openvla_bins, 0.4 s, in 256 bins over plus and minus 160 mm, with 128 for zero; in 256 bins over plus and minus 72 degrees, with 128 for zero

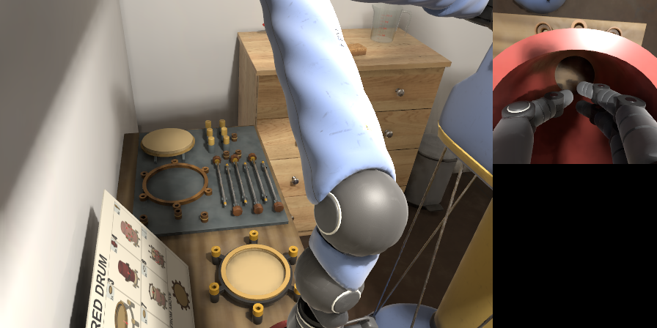R 84 340 607, -3 82 58, 18 57 -80, 4, tips 0 -14 177, 15 12 178, -15 13 178. Base. Camera 782, 3 -81 -58

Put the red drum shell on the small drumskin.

128 139 136 128 128 128 7 128 128 128 128 128 128 128 128 128 128 128 128
